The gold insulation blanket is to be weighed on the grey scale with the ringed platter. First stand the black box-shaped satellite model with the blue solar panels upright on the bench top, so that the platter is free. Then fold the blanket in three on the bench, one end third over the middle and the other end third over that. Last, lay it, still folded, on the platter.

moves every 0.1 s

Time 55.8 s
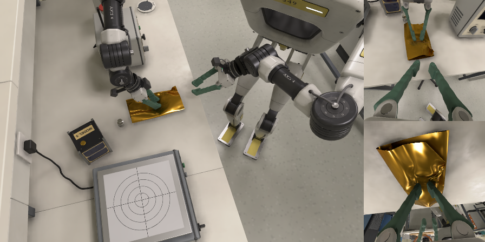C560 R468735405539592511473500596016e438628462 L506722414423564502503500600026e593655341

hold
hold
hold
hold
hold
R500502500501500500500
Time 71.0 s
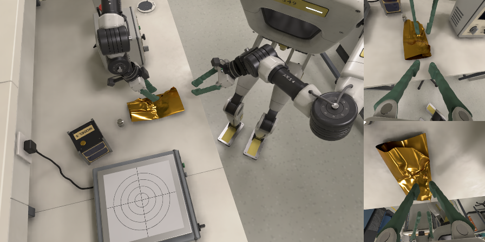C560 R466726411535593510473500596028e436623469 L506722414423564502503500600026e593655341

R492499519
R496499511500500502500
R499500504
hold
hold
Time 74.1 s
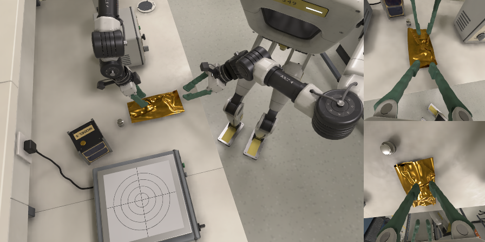C560 R456727405527596508473499596028e437622465 L500719407426567503504500600026e594650339

R519502523501500495500 L544476500500501495500e507470491
R517502521501500496500 L544476501500501495500e505465493
R514501518501500497500 L543478500499501494500
R508500511501500498500 L536481500499501495500
R503501504 L527486500500500496500
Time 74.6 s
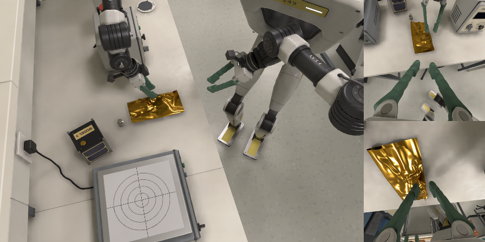C560 R464728415532594509473500596028e435624473 L522706407431573504506500600026e598633335

L515493500500500497500
hold
L500500500
hold
hold
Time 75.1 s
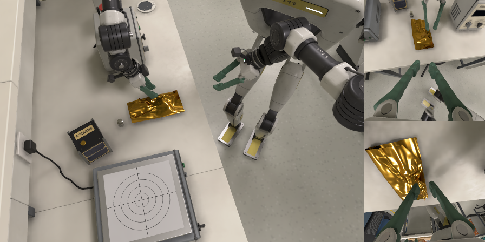C560 R464728415533594510473500596028e435624473 L526704406433574504506500600026e598629335

R500505499499500499500
R500511499498500499500
R500514500498500499500
R500513500497500499500
R500508499
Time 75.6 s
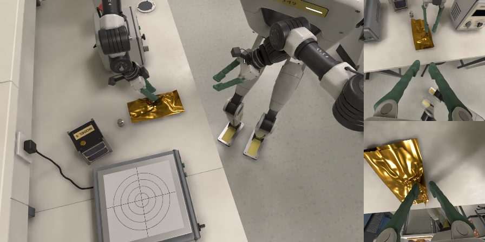C560 R464733414534594507472503596028e435627474 L526704406433574504506500600026e598629335

hold
hold
hold
hold
R500501501
R500504501
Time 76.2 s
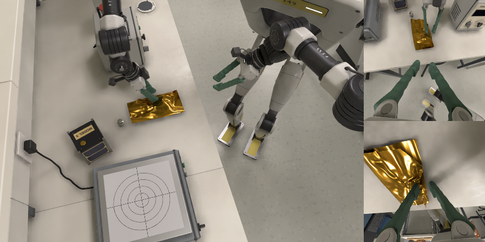C560 R465734414534594506473504596028e435627475 L526704406433574504506500600026e598629335

R500506500
R500506499
R500500500
hold
hold
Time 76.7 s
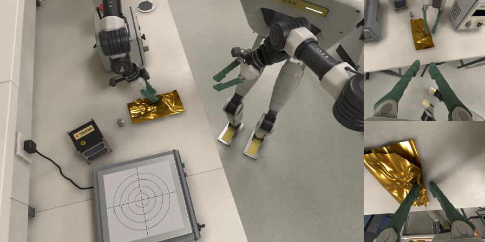C560 R465735414534594506473504596028e435628475 L526704406433574504506500600026e598629335

hold
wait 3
R500502499
R500503499500500500492
R500503497
R501503496500500500486
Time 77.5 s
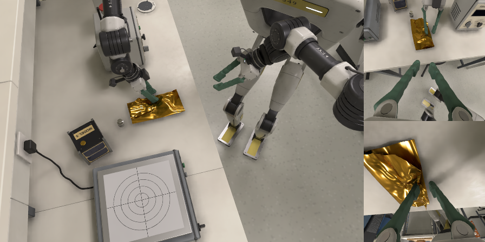C560 R465736414534594506473503596022e435628474 L526704407433574504506500600026e598629335

R501504494
R501503495500500500493
R501503496
R501503497500500500495
R501503497
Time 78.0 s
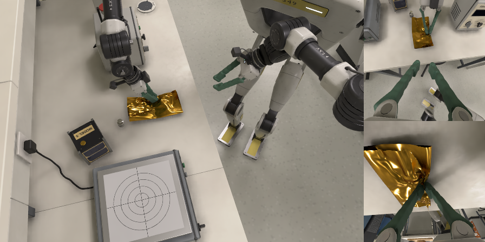C560 R465736411534594506472504596002e435629472 L526704406433574504506500600026e598629335

R501503497
hold
hold
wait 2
R500494500
R500484500
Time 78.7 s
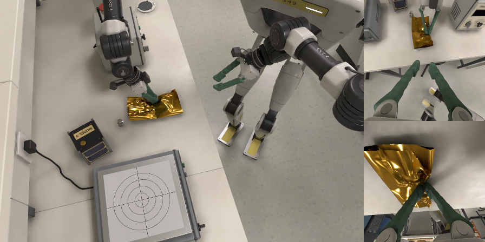C560 R465735411534594506472503596001e435628471 L526704406433574504506500600026e598629335

R500476500
R500473500
R501472500
R501472500
R500473500e502483503
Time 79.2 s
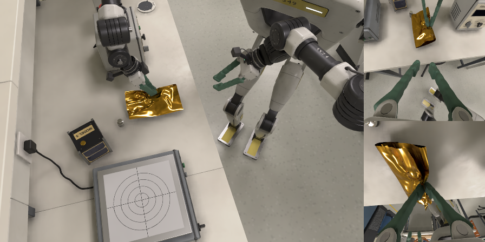C560 R466721411534594506473504596001e435622474 L526704406433574504506500600026e598629335

R500476500e502485502
R500485500
R500495500
hold
hold
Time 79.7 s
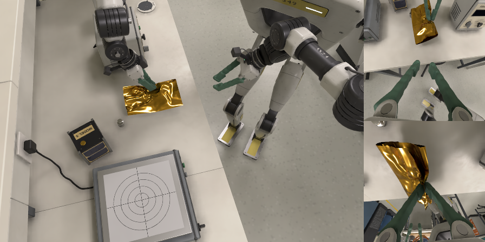C560 R465714411534594506473503596001e436618475 L526704406433574504506500600026e598629335

hold
hold
hold
hold
R501488495500505500500
R503475489500511500500e503483503
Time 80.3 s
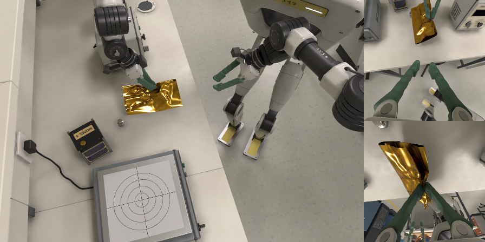C560 R466711409534594504478504597001e436618475 L526704406433574504506500600026e598629335

R505465481500516500500e504478502
R506462474500519500500e504482499
R505465468500521500500
R504471463500522499500
R505480457499522499500
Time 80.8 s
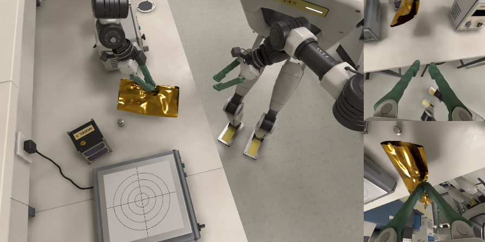C560 R468693393534594492515504599001e438609473 L526704406433574504506500600026e598629335

R505487453499521499500
R504493449498521498500
R504497445498522498500e508503472
R504500444498522499500e511501469
R503500444498522499500
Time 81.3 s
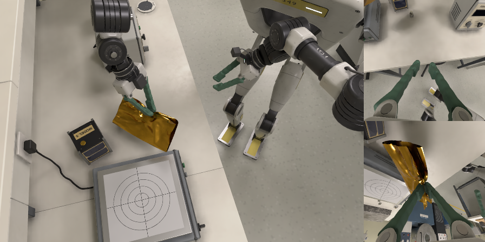C560 R469690364530593477552504585001e442609457 L526704406433574504506500600026e598629335

R503500444498522499500
R503500444498521499500
R503501444498521500500
R503500444498522500500
R503500444497522499500
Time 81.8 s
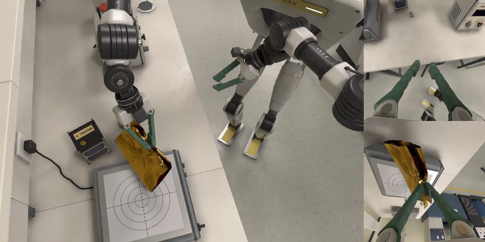C560 R470690334520591465581504558001e452613437 L526704406433574504506500600026e598629335

R503500444497522499500
R502501445498522500500
R503502447498521500500
R503509455498517500500
R502517466499511501500
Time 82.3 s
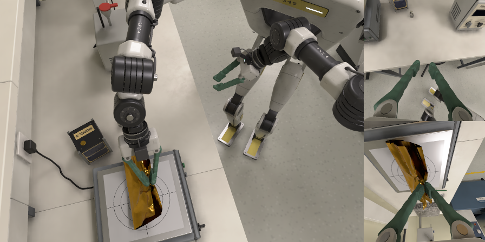C560 R471693307509590458596502526001e471618415 L526704406433574504506500600026e598629335

R501524477499506501500
R501528486
R501526494
R501521498500500501500
R502518500501500501500
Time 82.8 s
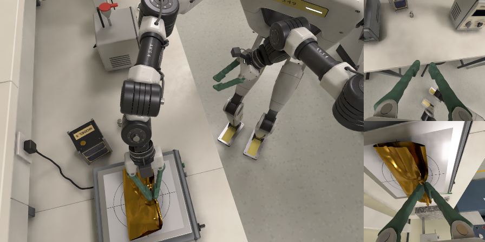C560 R472706302507590458597503523001e479626408 L526704406433574504506500600026e598629335

R503518501501500501500
R502517501501500501500
R501516501501500501500
R501510500
hold
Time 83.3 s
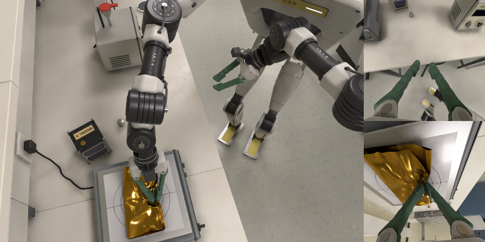C560 R473713302506591459597504523001e481631406 L526704406433574504506500600026e598629335

hold
hold
hold
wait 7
R502500501501500500509
R504499501501500500520
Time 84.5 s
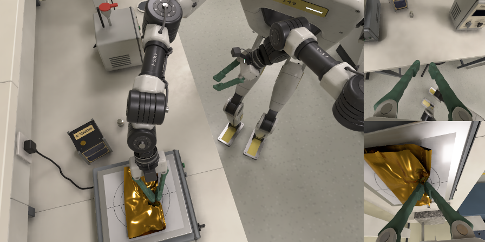C560 R474713303506592460597504523002e481631406 L526704406433574504506500600026e598629335

R506498501
R505499501
R502499501
R501498501
R500492502
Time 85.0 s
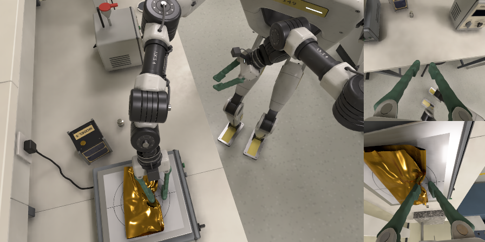C560 R476712303506592460597504523022e481630407 L526704406433574504506500600026e598629335

R499486503
R498482505e492485507
R498481506500500500505
R497478509
R497475511500500500507
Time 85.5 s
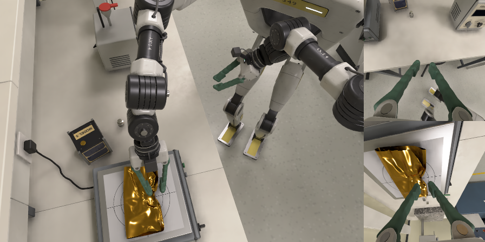C560 R474701307505591460597504523027e476623410 L526704406433574504506500600026e598629335

R496475512
R497480511
R498489506
hold
R500500500
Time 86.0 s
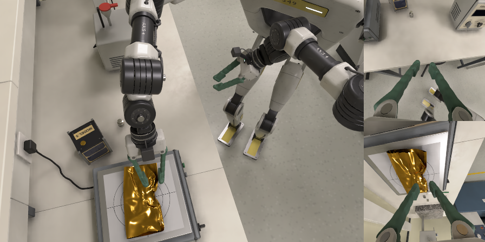C560 R474694310505591460597504523029e471618415 L526704406433574504506500600026e598629335

hold
R500499501500500499513 L500500500500500500519
R498494509
R496487519500500500537 L500500500500500500539
R493480530
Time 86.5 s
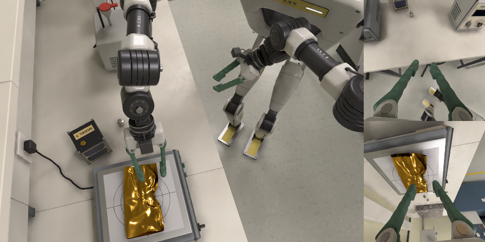C560 R473690316506591460597504523055e467616419 L526704406433574504506500600040e598629335

R493477537500500500540 L500500501500500500540
R493475539500500500527 L500500501500500500538
R493474538501499499536e476483534 L500500500500500500540
R492475538e481479533 L500500499500500500529
R492476537501500499527e484477534 L500500500500500500535
